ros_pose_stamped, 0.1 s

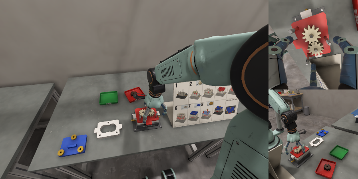R 363 4 102, -1 0 -100, 61 -79 -1, 121, tips 0 -69 147, 59 35 147, -58 34 148. Base. Camera 56 188 619, 69 -19 -70, -27 -96 0
pose: {position: {x: 0.3635, y: 0.0037, z: 0.1019}, orientation: {x: -0.947, y: -0.320, z: 0.002, w: 0.002}}
gripper: {position: 0.1209}
thumb: {thumb_x: 0.0000, thumb_y: -0.0690, thumb_z: 0.1471}
index: {index_x: 0.0594, index_y: 0.0346, index_z: 0.1475}
middle: {middle_x: -0.0584, middle_y: 0.0339, middle_z: 0.1476}
base: {forward: 0.0000, left: 0.0000, turn_left: 0.000}

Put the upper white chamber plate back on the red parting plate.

pose: {position: {x: 0.3641, y: 0.0062, z: 0.1396}, orientation: {x: -0.949, y: -0.316, z: 0.002, w: 0.002}}
gripper: {position: 0.1132}
thumb: {thumb_x: 0.0000, thumb_y: -0.0676, thumb_z: 0.1475}
index: {index_x: 0.0560, index_y: 0.0323, index_z: 0.1479}
middle: {middle_x: -0.0562, middle_y: 0.0327, middle_z: 0.1473}
